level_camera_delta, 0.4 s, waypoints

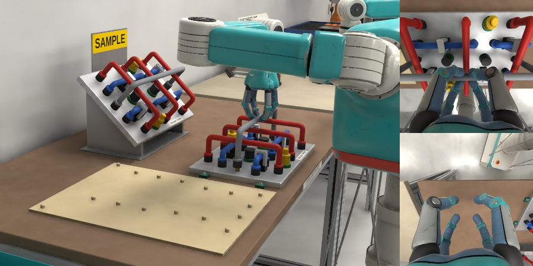R 459 324 1793, 0 100 0, -93 0 -36, 41, tips 0 -27 123, 27 0 124, 0 27 123, -27 0 123. L 162 366 1447, -2 100 0, -36 0 93, 15, tips 0 14 121, 14 0 121, 0 -14 121, -14 0 122. Base. Camera 477, 1 27 96, 100 -3 0

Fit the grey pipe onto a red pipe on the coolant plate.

R500500500t500500500i500500500m500500500r501500500 L499504500500500500486t500477484i469502476m498532475r533502474 B500500500
